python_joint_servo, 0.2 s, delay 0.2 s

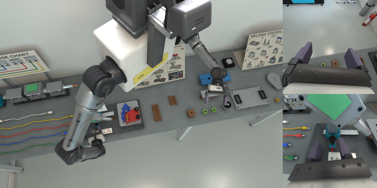R joints 15 51 -105 71 117 -62 11, -43 -363 100, -84 40 -36, 38 92 12, 47. L joints -22 34 1 118 67 -46 132, 372 278 320, 59 -58 -56, -73 -69 -6, 94. Torso joints 716. Base. Camera 432 -347 1411, -33 27 -91, 65 76 -1
right.servo_j([0.261, 0.888, -1.838, 1.231, 2.050, -1.078, 0.195])
right.gripper.move(0.047)
left.servo_j([-0.391, 0.590, 0.015, 2.057, 1.164, -0.796, 2.300])
left.gripper.move(0.094)
torso.move(0.716)
base.move(0.000, 0.000, 0.000)

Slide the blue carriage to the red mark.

right.servo_j([0.143, 0.763, -1.789, 1.033, 2.156, -1.060, 0.224])
left.servo_j([-0.391, 0.590, 0.015, 2.056, 1.165, -0.796, 2.299])
